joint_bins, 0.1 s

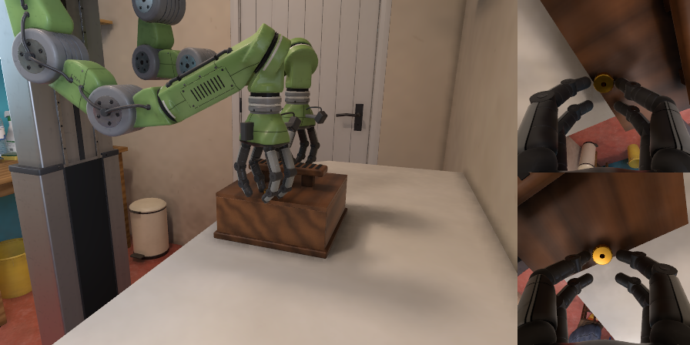R joints -10 8 35 74 111 158 146, 529 -123 119, 0 0 -100, 90 -43 0, 32, tips 18 -24 146, 18 24 146, -18 24 146, -18 -24 146. L joints -10 -11 86 25 137 123 -153, 521 118 118, 0 0 -100, -51 -86 0, 30, tips 19 22 146, 18 -25 146, -18 -22 146, -18 23 146. Torso joints 846. Base. Camera 763 -740 333, -36 90 -26, 93 37 0

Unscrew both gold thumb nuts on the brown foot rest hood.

128 128 128 128 128 128 128 49 128 129 128 128 127 128 128 127 128 128 129 128 128 128 128 128 128 128 128 45 128 127 128 128 129 128 128 129 128 128 127 128 128 128 128 128
